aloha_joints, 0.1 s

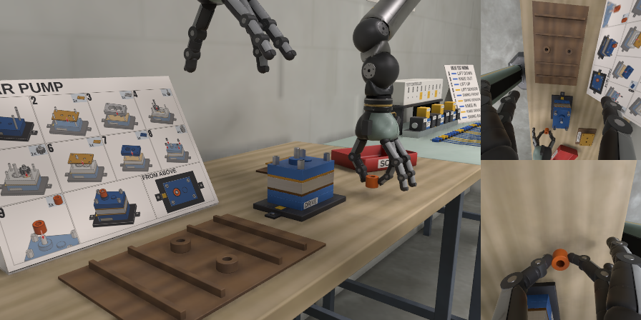R joints 80 33 -125 113 -54 -23 -14, 366 -165 42, 0 0 -100, -100 1 0, 21, tips 0 -22 145, 23 78 145, 0 18 147, -23 78 145. L joints 112 54 -113 127 -78 7 -19, 426 253 292, 0 0 -100, 100 0 0, 126, tips 0 76 145, 23 -103 129, 0 -74 147, -23 -103 129. Torso joints 926. Base. Camera -32 738 287, 65 -73 -21, -75 -66 -1
[1.956, 0.935, -1.971, 2.213, -1.366, 0.125, -0.329, 1.00, 0.000, 0.076, 0.145, 0.023, -0.103, 0.129, 0.000, -0.074, 0.147, -0.023, -0.103, 0.129, 1.394, 0.578, -2.183, 1.975, -0.948, -0.400, -0.250, 0.17, 0.000, -0.022, 0.145, 0.023, 0.078, 0.145, 0.000, 0.018, 0.147, -0.023, 0.078, 0.145, 0.926, 0.000, 0.000, 0.000]

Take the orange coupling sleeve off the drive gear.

[1.956, 0.935, -1.971, 2.213, -1.366, 0.125, -0.329, 1.00, 0.000, 0.076, 0.145, 0.023, -0.103, 0.129, 0.000, -0.074, 0.147, -0.023, -0.102, 0.129, 1.382, 0.571, -2.184, 1.958, -0.940, -0.404, -0.258, 0.05, 0.000, -0.012, 0.142, 0.023, 0.078, 0.145, 0.000, 0.002, 0.141, -0.023, 0.078, 0.145, 0.926, 0.000, 0.000, 0.000]
